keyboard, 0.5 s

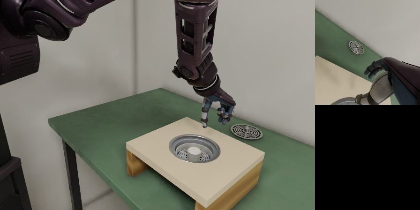R 164 294 574, -1 100 0, 89 1 46, 46, tips 12 10 105, 20 68 105, 5 69 106, -8 34 54, -18 33 48. Base. Camera 437, 1 40 92, 100 -3 0

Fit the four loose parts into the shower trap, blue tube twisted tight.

> d79 f5 w87 e8 x1 ring 0 0 1 little 0 0 1
